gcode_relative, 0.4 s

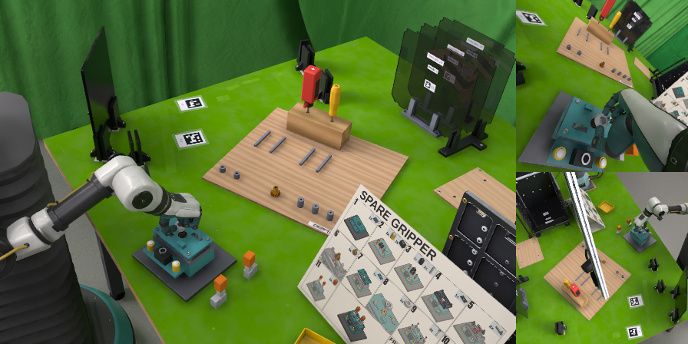R 420 -267 116, 0 0 -100, 97 26 0, 11, tips 18 29 107, 18 64 108, 6 45 62, -10 42 56, -22 42 51. Base. Camera 209 -1162 1088, 31 69 -66, 92 -38 3

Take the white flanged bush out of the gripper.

G91 G1 X1.1 Y0.1 Z4.2 A0.0 B0.0 C0.0 S0.0
